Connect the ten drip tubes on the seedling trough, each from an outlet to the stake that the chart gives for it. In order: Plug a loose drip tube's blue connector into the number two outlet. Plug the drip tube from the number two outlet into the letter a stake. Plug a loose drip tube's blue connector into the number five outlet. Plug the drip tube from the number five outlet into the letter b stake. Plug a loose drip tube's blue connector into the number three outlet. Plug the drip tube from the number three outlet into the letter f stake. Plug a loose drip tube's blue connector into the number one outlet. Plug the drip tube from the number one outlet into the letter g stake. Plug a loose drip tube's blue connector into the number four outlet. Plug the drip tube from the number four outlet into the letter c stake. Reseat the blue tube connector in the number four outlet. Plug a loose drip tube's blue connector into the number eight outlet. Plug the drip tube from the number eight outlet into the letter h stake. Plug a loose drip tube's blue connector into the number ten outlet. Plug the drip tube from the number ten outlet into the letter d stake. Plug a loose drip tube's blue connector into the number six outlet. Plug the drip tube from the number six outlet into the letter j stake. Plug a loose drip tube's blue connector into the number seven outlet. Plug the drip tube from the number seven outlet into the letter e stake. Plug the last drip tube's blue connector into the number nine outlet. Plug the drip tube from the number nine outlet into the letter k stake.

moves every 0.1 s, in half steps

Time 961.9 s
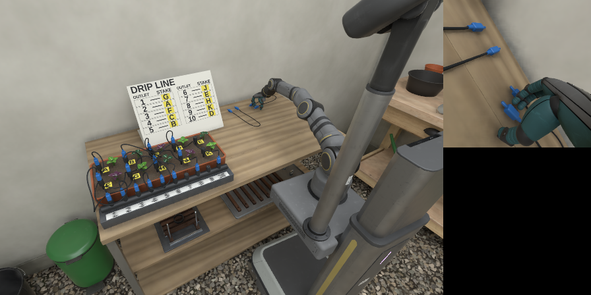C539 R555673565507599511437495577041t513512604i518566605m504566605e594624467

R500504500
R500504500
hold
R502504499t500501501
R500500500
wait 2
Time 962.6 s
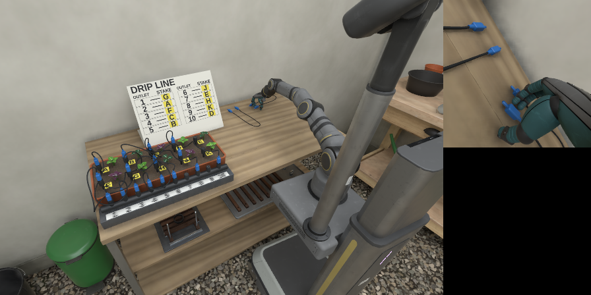C539 R555673565507599511437495577041t513513605i518566605m504566605e594624467

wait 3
Rt500503500i500498500m500498500
Rt500505500i500495500m500495500
hold
Rt500505500i500495500m500495500
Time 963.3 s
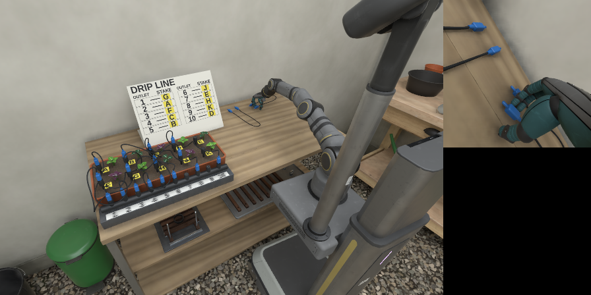C539 R555673565507599511437495577035t512515605i518562605m504563605e594624467

Rt500506499i500495500m500495500
Ri500495500m500495500
Rt500506500i500495500m500495500
Ri500495500m500495500
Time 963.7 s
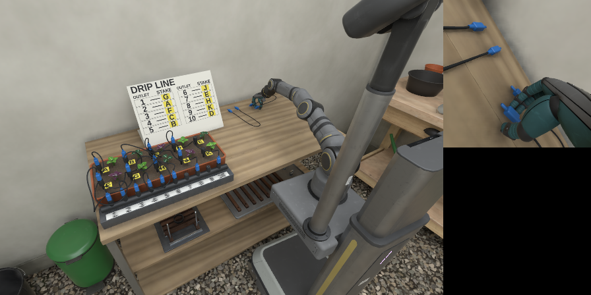C539 R555674565507599511437495577023t512520605i518556605m504556605e594624467

Rt501504500i500495500m500495500
Rt501505500i500495500m500495500
Rt501506500i500495500m500495500
Ri500495500m500495500
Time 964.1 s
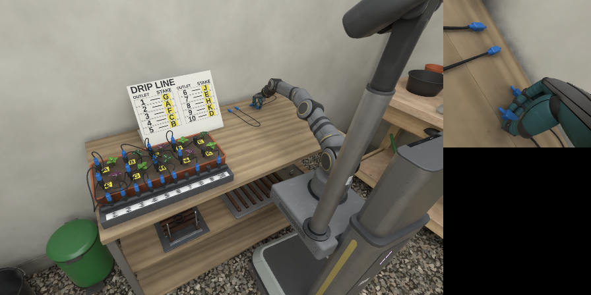C539 R555673565507599511437495577013t513524605i518550605m504550605e594624467

Rt500506500i500495500m500495500
Rt500502500i500495500m500499500
Rt500504499m500499499
Rt501509497i499496498m500497498
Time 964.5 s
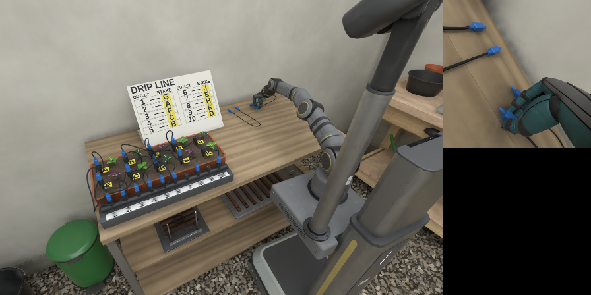C539 R555673565507599511437495577010t512525605i518547606m504549605e594624467

Rt502516495i499493496m500495498
Rt502520493i499490495m500494497
hold
Rt502518494
